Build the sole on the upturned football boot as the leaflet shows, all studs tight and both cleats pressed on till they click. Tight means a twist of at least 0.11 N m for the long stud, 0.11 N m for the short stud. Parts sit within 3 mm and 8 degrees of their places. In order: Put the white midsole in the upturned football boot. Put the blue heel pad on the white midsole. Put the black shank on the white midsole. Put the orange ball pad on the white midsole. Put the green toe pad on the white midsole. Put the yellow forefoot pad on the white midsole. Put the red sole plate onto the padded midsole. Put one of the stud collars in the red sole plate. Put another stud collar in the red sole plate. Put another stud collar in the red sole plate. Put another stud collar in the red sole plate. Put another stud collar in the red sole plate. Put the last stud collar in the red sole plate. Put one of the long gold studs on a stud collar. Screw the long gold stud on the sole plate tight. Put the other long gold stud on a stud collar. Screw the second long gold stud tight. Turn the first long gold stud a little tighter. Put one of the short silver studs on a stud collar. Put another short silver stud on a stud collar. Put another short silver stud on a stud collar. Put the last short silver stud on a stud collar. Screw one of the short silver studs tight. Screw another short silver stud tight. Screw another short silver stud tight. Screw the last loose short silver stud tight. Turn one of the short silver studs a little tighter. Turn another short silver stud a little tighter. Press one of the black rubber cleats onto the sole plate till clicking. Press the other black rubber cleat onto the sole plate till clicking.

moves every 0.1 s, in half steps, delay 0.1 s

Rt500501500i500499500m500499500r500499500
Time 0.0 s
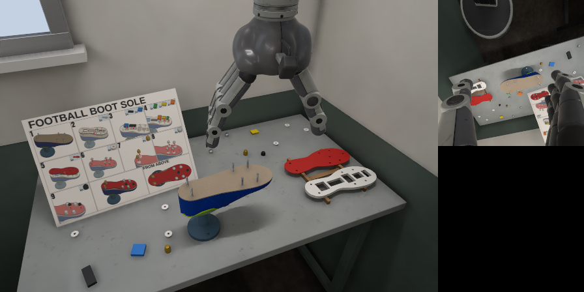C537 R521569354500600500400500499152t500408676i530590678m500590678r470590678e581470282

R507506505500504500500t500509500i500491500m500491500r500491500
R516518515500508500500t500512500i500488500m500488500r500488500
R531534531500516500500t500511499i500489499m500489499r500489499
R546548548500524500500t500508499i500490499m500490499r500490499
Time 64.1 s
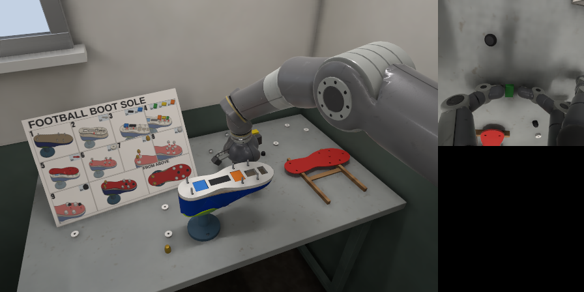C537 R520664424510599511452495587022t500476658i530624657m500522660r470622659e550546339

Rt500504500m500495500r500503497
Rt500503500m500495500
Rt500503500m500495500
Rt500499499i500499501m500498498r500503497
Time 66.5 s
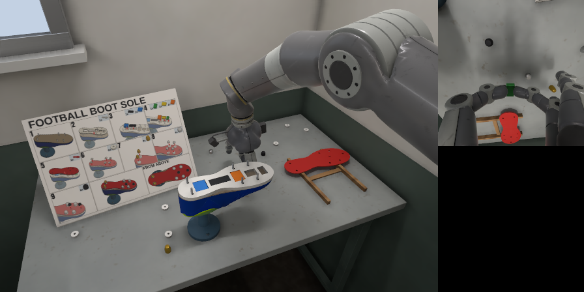C537 R521648422511599509480493598009t500482658i530597676m500514660r470598675e549535336

R502412485501560501500i500498501r500497501
R502414482501560501500
R504414480501560499500e485464471
R505416476501558499500
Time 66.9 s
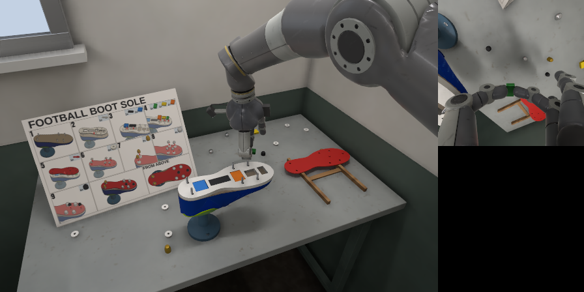C537 R522631419513599506520491597009t500482658i530596676m500514660r470595676e547524330

R504420469501558499500
R511434455501560499500
R515452438501560499500
R517484426501558499500
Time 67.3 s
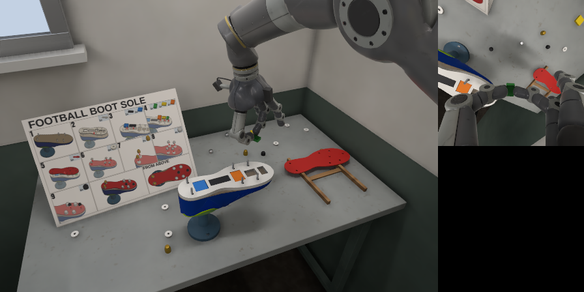C537 R524613410515599501566489574009t500482658i530595676m500514660r470595676e545514322

R517512423501556499500
R513528434500548497500
R508530452500538497500
R504522469500524497500
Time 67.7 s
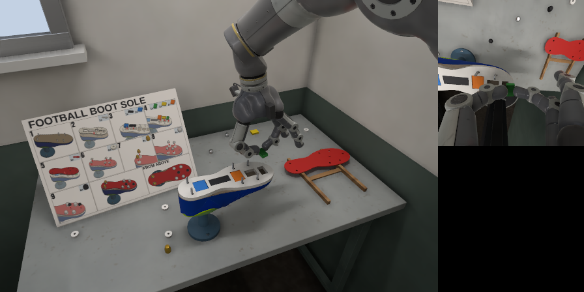C537 R527614396515599498588488546009t500482658i530595676m500514660r470595676e543505312

R505514482500512500500
R502506490500504500500
R500502497
hold
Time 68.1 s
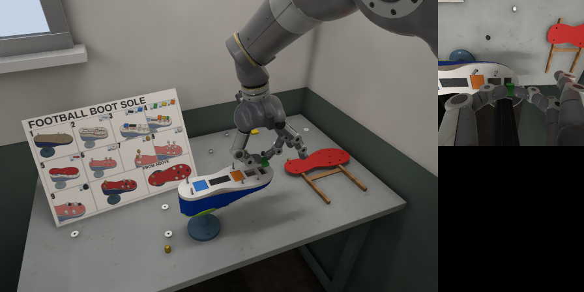C537 R528618392515599496593487535009t500482658i530595676m500514660r470595676e541504310

hold
hold
R500502500
R500508500499500501500
R500512500
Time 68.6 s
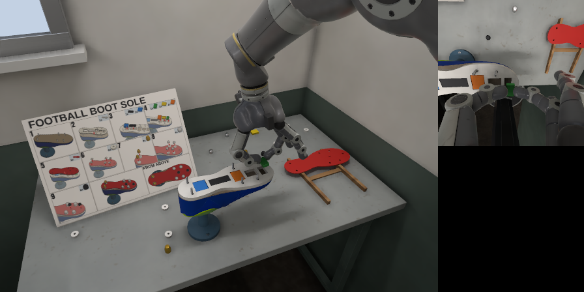C537 R528618392516599496593487535009t500482658i530595676m500514660r470595676e541504310

R501512501500502503500
R500510500
R500510500500500503500
R499510499
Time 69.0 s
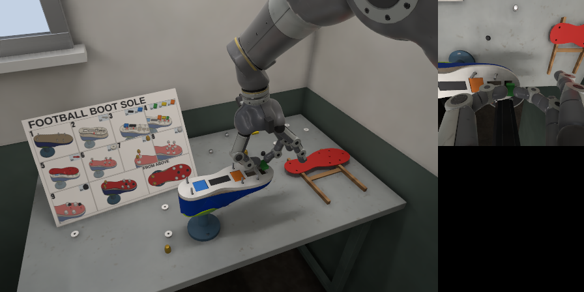C537 R528621392514599495593488534009t500482658i530595676m500514660r470595676e541505311

R500510500
R500508500
R500506500
hold
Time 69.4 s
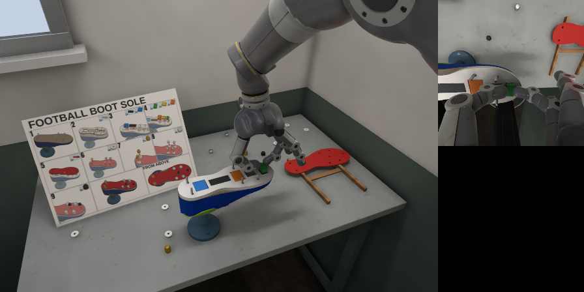C537 R527623392513599495593489535009t500482658i530595676m500514660r470595676e541506312

R499502496
R500502494
R500502494499500501500
R500502497494500505500
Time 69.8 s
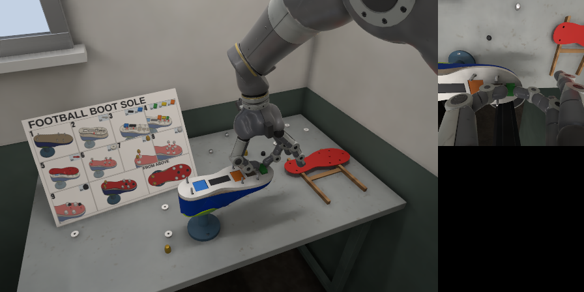C537 R527623391513599495593489535009t500482658i530595676m500514661r470595676e541506312

R501502501491500508500
R503504503491500508500
R503502503493500507500
R503500503496500504500
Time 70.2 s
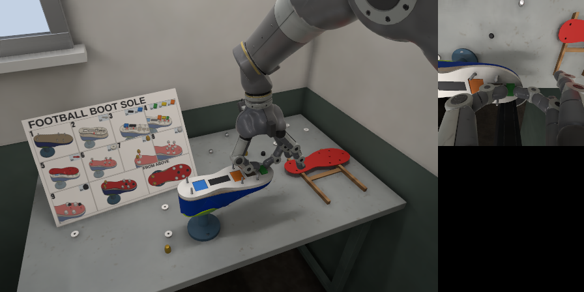C537 R527624391509599491594494535009t500482658i530595676m500514660r470595676e543506315

hold
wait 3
Rt500502499m500496498
Rt500501500m500499500
Rt500499500m500501500
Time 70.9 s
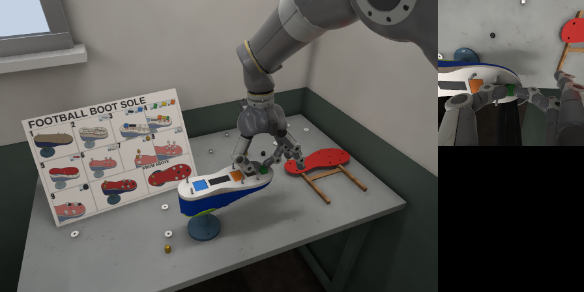C537 R527624391507599488594498535009t500482658i530595676m500514661r470595676e544507316

Rt500497500m500503500
Rt500496500m500504500
Rt500494500i500512493m500507500r500512494
Rt500496500i500517491r500517491
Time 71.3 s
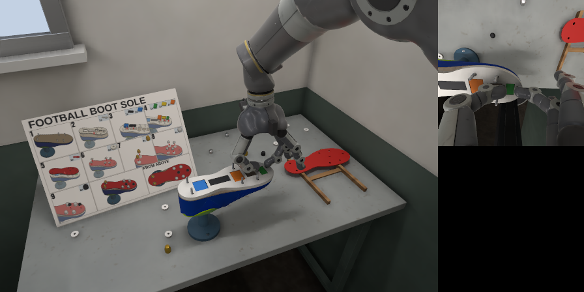C537 R527624391507599488594498535015t500479658i530595676m500517661r470595676e544507316

Ri500520487r500517490
Ri500516489r500516489
Ri500511491r500513490
Ri500509493r500510492
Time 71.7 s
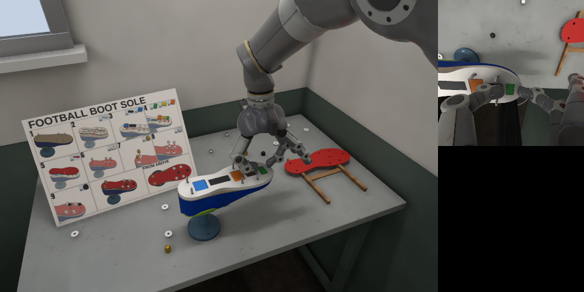C537 R527624391507599488594498535023t500476658i530615665m500522661r470613666e544507316

Rr500507495
Ri500503497
hold
Ri500501499
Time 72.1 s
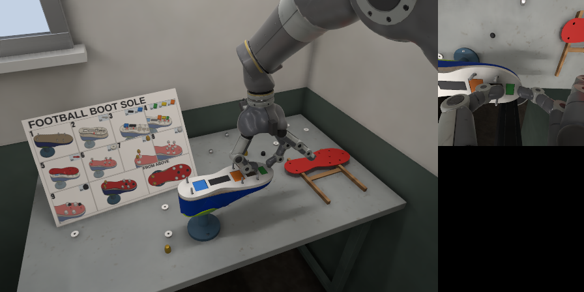C537 R527624391507599488594498535023t500476658i530623658m500522661r470625657e544507316

R500498500t500496500i500505496m500505500
R500488500t500494500i500505496m500506500
R499472499501500501500i500502498
R500454497507500505500
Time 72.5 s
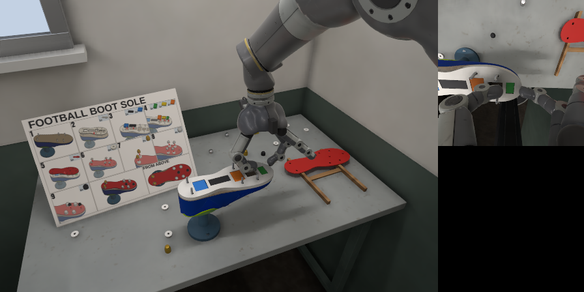C537 R527622391507599488594498535031t500472658i530626656m500526661r470625657e545506316

R503444497512500508500m500501499
R503446497512500508500i500502498
R501458499511500506500i500503497
R500474500510500505500
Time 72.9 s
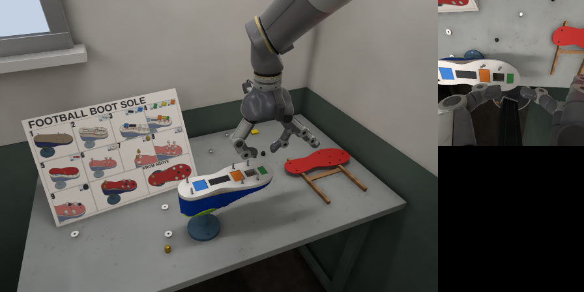C537 R528611391502600497594500535035t500470658i530622659m500528660r470625657e548497309

R500484500
R501492499
R500498500
hold
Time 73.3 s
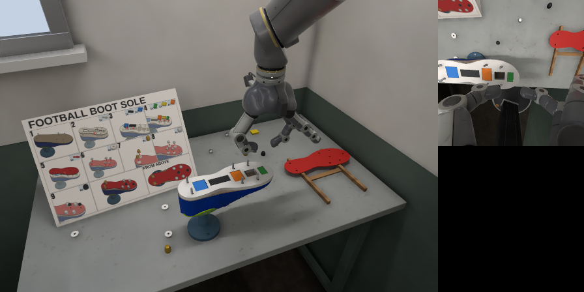C537 R528608391500600500594500535035t500470658i530622659m500528660r470625657e550494306

hold
B500500501
B502500506
B504500515
B507500526
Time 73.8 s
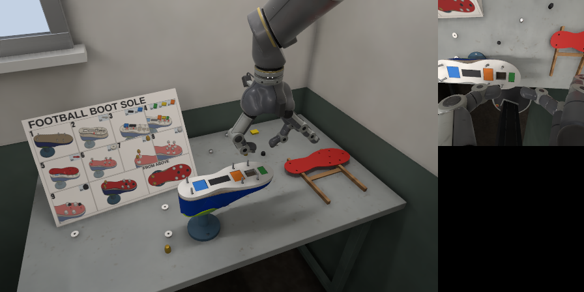C537 R527608391500600500593500536035t500470658i530622659m500528660r470625657e550494306

R499500499 B510500536
B513501545
R497500500 B515501553
B517501559
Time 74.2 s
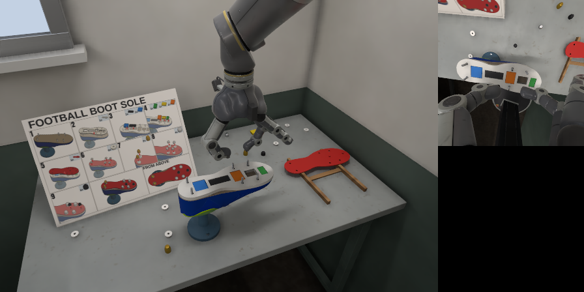C537 R508608386500600500588500547035t500470658i530622659m500528660r470625657e543494305

B519501565
B520501571
R499500499 B521502576
B522502578
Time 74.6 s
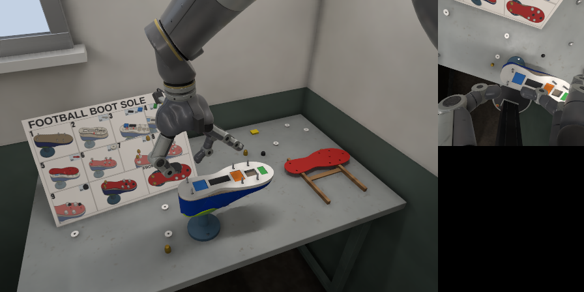C537 R479608373500600500577500564035t500470658i530622659m500528660r470625657e530494301

B523502578
B522502578
B522502577
B521502574
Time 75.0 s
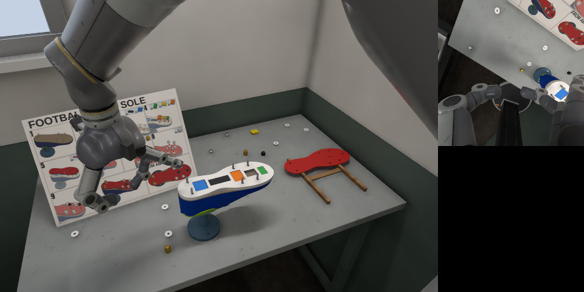C537 R449608350500600500559500581035t500470658i530622659m500528660r470625657e516494293

B520502570
B518501564
B516501557
R501500501 B514501551
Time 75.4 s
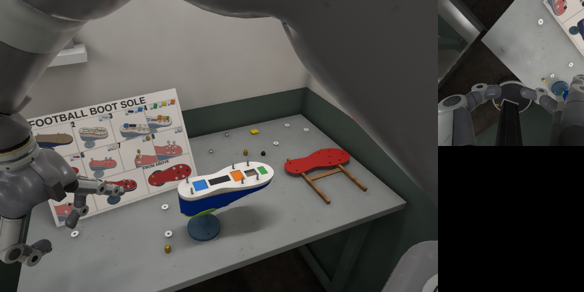C537 R429608326500600500541500591035t500470658i530622659m500528660r470625657e506494283

B512501544
R501500501 B509501534
R503498503 B507501523
B504501513
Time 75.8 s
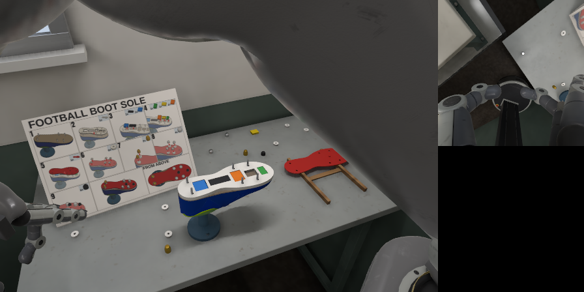C537 R420608309500600500530500596035t500470658i530622659m500528660r470625657e501494276

R501500504
hold
hold
hold
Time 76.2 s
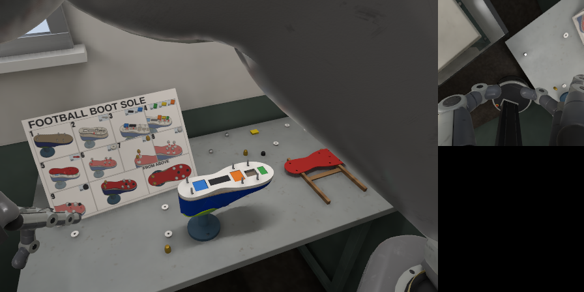C537 R419608308500600500528500596035t500470658i530622659m500528660r470625657e500494275

R511500515500502500500
R522500534501504501500
R538500557501508504500
R549502572501510504500
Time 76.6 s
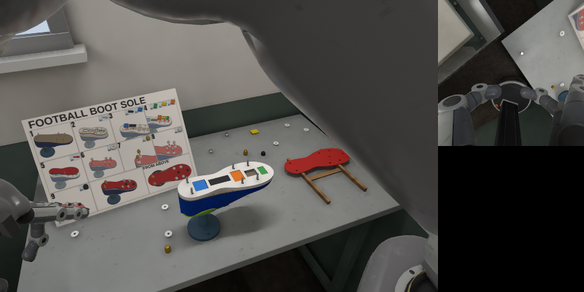C537 R422608313499600501530500595035t500470658i530622659m500528660r470625657e501493276

R555504582503512506500
R558506588504512504500
R558506588504512504500
R556506589503512506500
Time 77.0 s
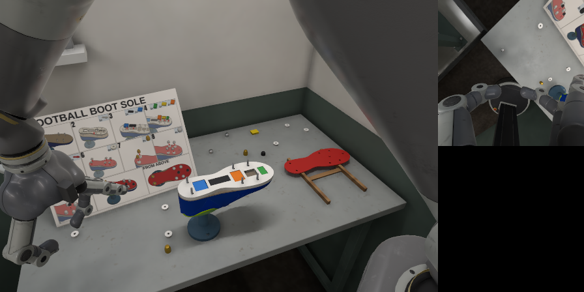C537 R434610331496600503539499592035t500470658i530622659m500528660r470625657e506488283

R556508592504512504500
R558512591504512504500
R558516585504514504500
R557518584504514504500
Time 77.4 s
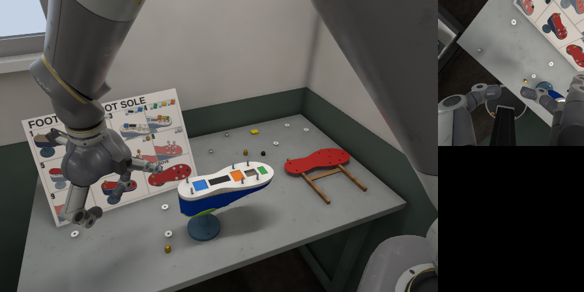C537 R445611349492600505546499589035t500470658i530622659m500528660r470625657e509486291

R557520584504512504500
R555522585504512504500
R554524586504512504500
R554526586504512504500
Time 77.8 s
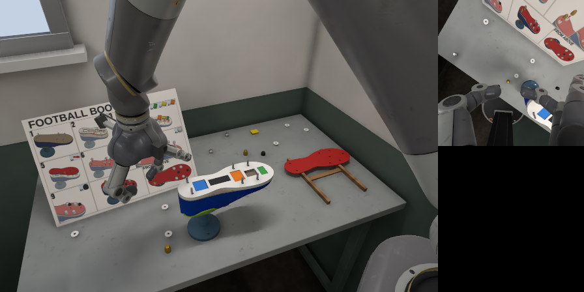C537 R457616368490599508555499584035t500470658i530622659m500528660r470625657e511486300

R554528586506512503500
R555528585506512503500
R557528584504512504500
R557526584505514506500
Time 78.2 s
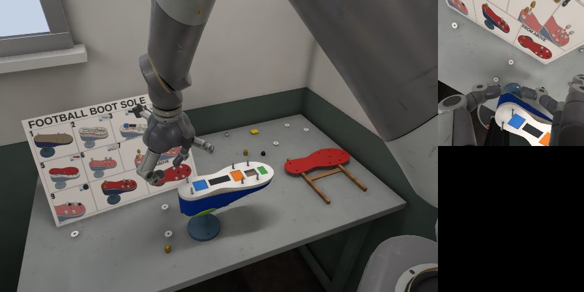C537 R470623389488598512563498578035t500470658i530622659m500528660r470625657e511490312

R555528582507514505500
R555528579506512503500
R557532581506512503500
R558532585507512505500
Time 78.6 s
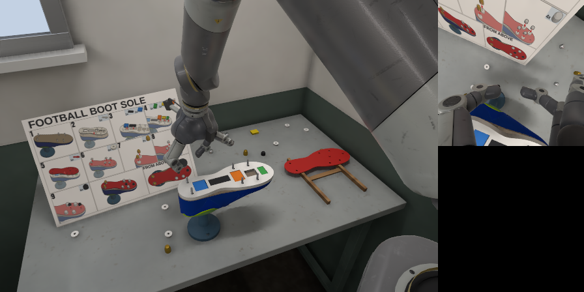C537 R482629407487598517570497571035t500470658i530622659m500528660r470625657e513495324

R555530585507512505500
R552524585506512503500
R554524586506512503500
R555526588507512505500
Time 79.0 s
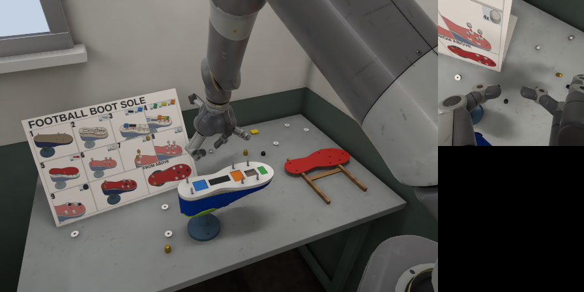C537 R493635424486597521576497565035t500470658i530622659m500528660r470625657e516502338

R556526586507512505500
R557526584507514505500
R555528582506514503500
R555528585507512502500
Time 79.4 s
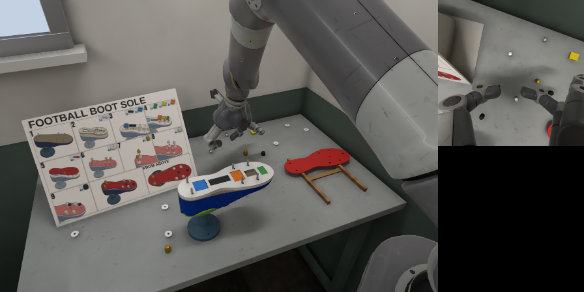C537 R507642446486595527582497556035t500470658i530622659m500528660r470625657e522511350

R555528585508512503500
R554528584508512503500
R552526582507512502500
R551526581507512502500
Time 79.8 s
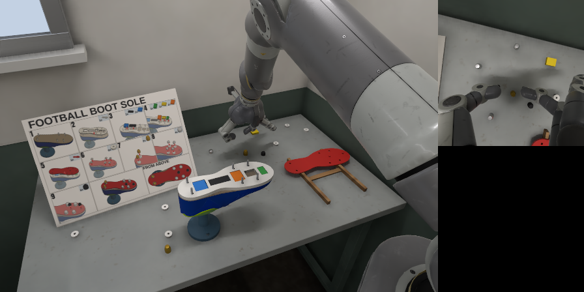C537 R519648464487594532587496549035t500470658i530622659m500528660r470625657e528523361

R551526581508512503500
R552524582508512503500
R547520573507512502500
R537516559506510500500
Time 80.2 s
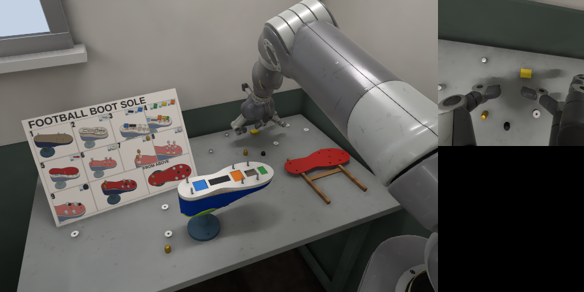C537 R531654482489592536591495540035t500470658i530622659m500528660r470625657e535539370

R525510540506506500500
R513506523
R504502510
hold
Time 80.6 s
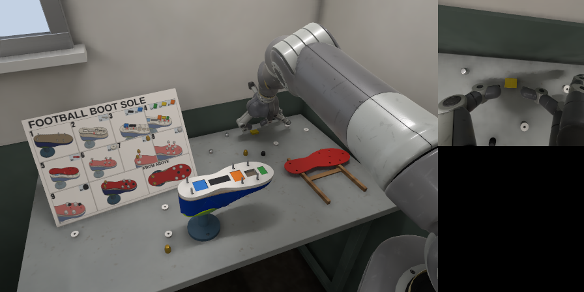C537 R535656490490592539593495537035t500470658i530622659m500528660r470625657e539549374

hold
hold
hold
R500512503500502500500
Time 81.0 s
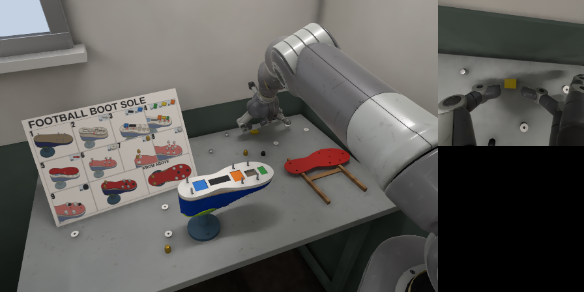C537 R536656490490591539593494537035t500470658i530622659m500528660r470625657e540549374

R500522506
R500530508501502501500
R500528508
R498522507
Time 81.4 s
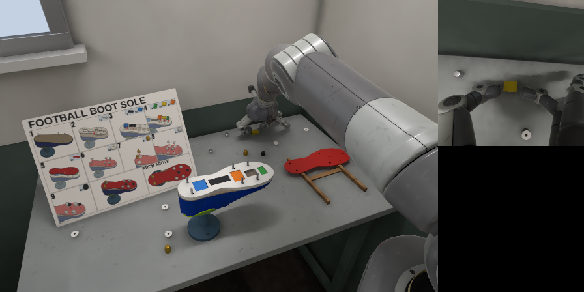C537 R535661491490591540593495535035t500470658i530622659m500528660r470625657e540554375

R496516504500500500500
hold
hold
hold
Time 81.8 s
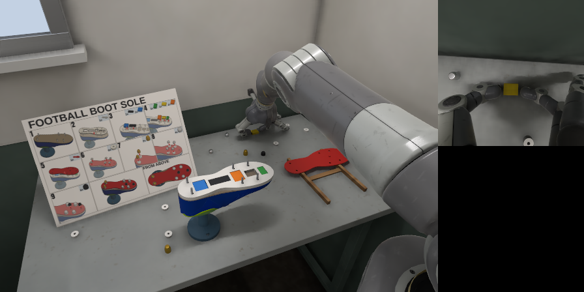C537 R535664492490591540593495535035t500470658i530622659m500528660r470625657e541558375

Rt500504500i500503497m500496500
R500500500t500505500m500495500
Rt500505500
Ri500503497m500495500
Rt500503500m500495500
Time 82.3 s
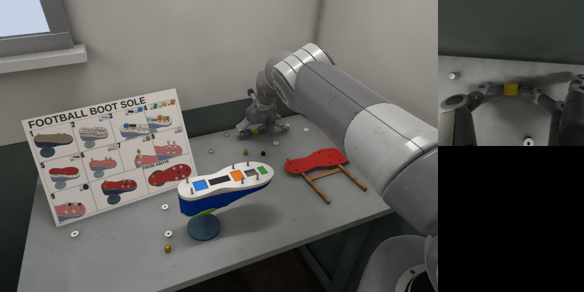C537 R535664492490591540593495535027t500474658i530622660m500524660r470625657e541558375

Rt500503500
Rt500499500m500499500
Rt500500498i500502498m500497498r500498502
Rt500501498i500498502m500496497r500494505
Rt500503499i500495504m500495498r500492507
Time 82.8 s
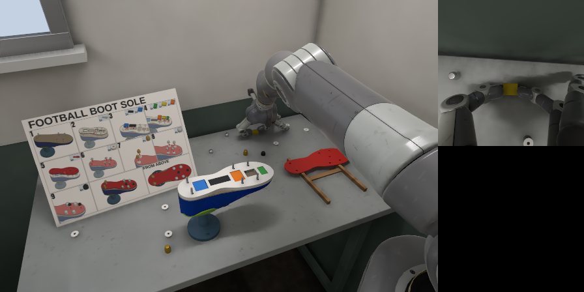C537 R535664492490591540593495535024t500474658i530621661m500521660r470624657e541558375

R500500500i500495504r500492507
R500500500i500495503r500492506
R499488499t500503499i500496503m500496499r500492507
R496472496i500496503
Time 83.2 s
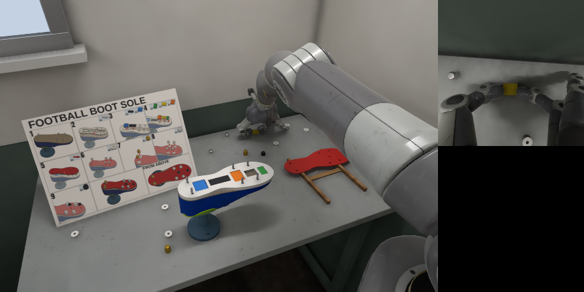C537 R535663492491591540593494535022t500475658i530614666m500520660r470619662e541558375

R495452480t500503499i500494504m500495498r500492506
R498434462t500504499i500496503m500494498r500494504
R495428440i500496502r500494504
R488430424501502499500i500496502r500495503
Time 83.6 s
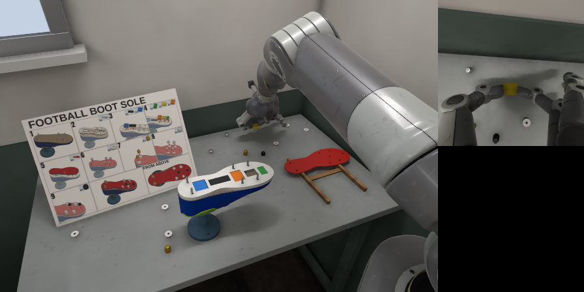C537 R535654488490591540593495535022t500475658i530609669m500520660r470611668e538544373

R487432420m500493497r500494504e470388446
R486430419i500494503r500495503e475398442
R490428423500500500500i500493504r500495502e483406440
R490428423e488410436
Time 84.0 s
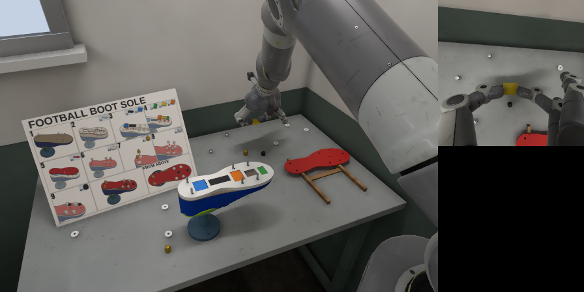C537 R532638471490590542594494535021t500476658i530604672m500520661r470605672e533519362

R490432417499500499500i500495502r500497501e489416431
R487436414r500494503e491420427
R488444412500502497500e494428425
R488450409i500498501r500495502e497434422
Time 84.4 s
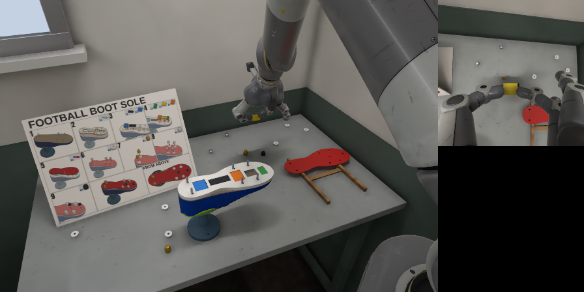C537 R529622451491590543594493534021t500476658i530597675m500520661r470598675e531500347

R486458407e498440421
R487462404500500500500e501444421
R487472399e504450418
R486482394501502499500e506456420
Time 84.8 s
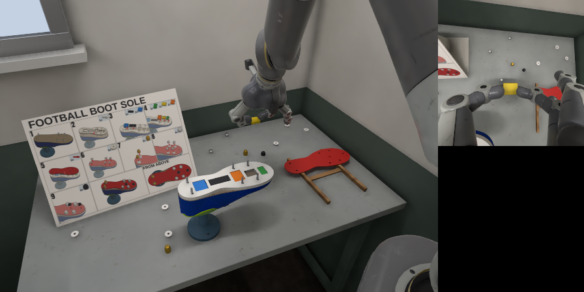C537 R526613430491589545594492534021t500476658i530595676m500520661r470595676e532485329

R484492393e508462423
R484498393e508468428
R489504395500500497500e509474433
R488510400e507478439
